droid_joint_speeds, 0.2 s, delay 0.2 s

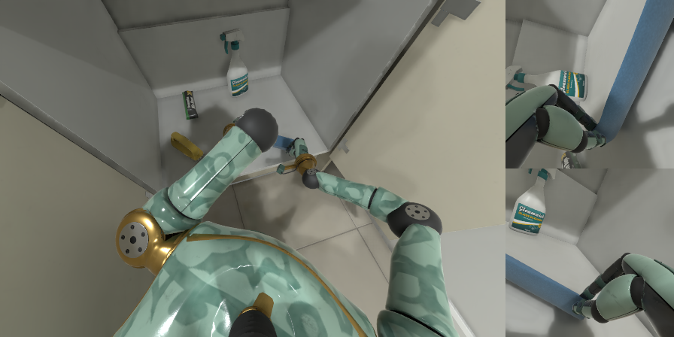R joints 85 9 63 85 3 43 -49, 498 83 55, 31 47 -83, 90 13 41, 0, tips 13 31 105, 14 43 105, 5 38 53. L joints 114 -21 -28 107 19 29 0, 467 311 55, 11 51 -85, -97 -13 -20, 0, tips 12 -31 105, 15 -44 106, 5 -38 53. Torso joints 23. Camera 112 31 577, 42 22 -88, 47 -89 0

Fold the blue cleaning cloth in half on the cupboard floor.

[-0.20, 0.04, -0.05, 0.17, -0.25, 0.23, 0.09, 1.00, 0.000, 0.000, 0.000, 0.000, 0.000, 0.000, 0.000, 0.000, 0.000, -0.07, 0.22, 0.28, 0.19, 0.18, 0.44, -0.29, 1.00, 0.000, 0.000, 0.000, 0.000, 0.000, 0.000, 0.000, 0.000, 0.000, 0.001]
